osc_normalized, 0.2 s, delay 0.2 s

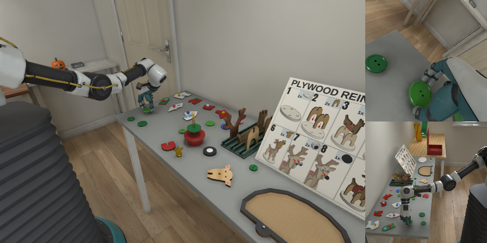R 617 -117 806, 0 1 -100, 17 99 1, 49, tips 15 13 124, 24 77 126, 6 76 125, -10 41 62, -21 39 57. Base. Camera -139 -858 1297, 72 49 -50, 53 -85 -8

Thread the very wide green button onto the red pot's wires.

[0.000, 0.004, 0.015, 0.000, 0.000, 0.000, 0.29, 0.000, 0.000, 0.000, 0.000, 0.000, 0.000, 0.000, 0.000, 0.000, 0.000, 0.000, 0.000, 0.000, 0.000, 0.000, 0.000, 0.000, 0.000]
